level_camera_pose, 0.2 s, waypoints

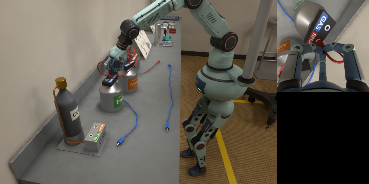R -153 461 967, -45 89 6, -87 -45 20, 4, tips 0 -8 128, 10 4 132, -10 5 132. Base. Camera 1516, 0 53 85, 100 -1 0
R462615492455589506413455520004t500500500i500500500m500500500 B500500500

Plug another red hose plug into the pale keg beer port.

R462618492456589506413455520000t500504497i485494489m514493488
